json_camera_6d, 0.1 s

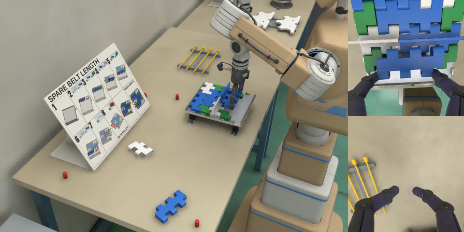R 304 -353 1808, 0 79 61, 79 37 -49, 24, tips 0 -21 146, 0 20 146. L 242 -67 1508, 1 78 62, 41 -57 71, 90, tips 0 53 146, 0 -53 147. Base. Camera 1830, 0 -79 -61
{"right": {"position": [0.304, -0.353, 1.808], "rotation": [0.618, -0.480, 0.623, 0.786, 0.374, -0.491], "gripper": 0.024, "thumb": [0.000, -0.021, 0.146], "index": [0.000, 0.020, 0.146]}, "left": {"position": [0.242, -0.067, 1.508], "rotation": [-0.910, -0.250, 0.331, 0.415, -0.570, 0.709], "gripper": 0.090, "thumb": [0.000, 0.053, 0.146], "index": [0.000, -0.053, 0.147]}, "base": [0.000, 0.000, 0.000]}

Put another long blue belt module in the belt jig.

{"right": {"position": [0.304, -0.353, 1.807], "rotation": [0.618, -0.481, 0.622, 0.786, 0.375, -0.491], "gripper": 0.024, "thumb": [0.000, -0.021, 0.146], "index": [0.000, 0.020, 0.146]}, "left": {"position": [0.244, -0.067, 1.512], "rotation": [-0.906, -0.257, 0.335, 0.422, -0.573, 0.702], "gripper": 0.076, "thumb": [0.000, 0.025, 0.144], "index": [0.000, -0.013, 0.142]}, "base": [0.000, 0.000, 0.000]}
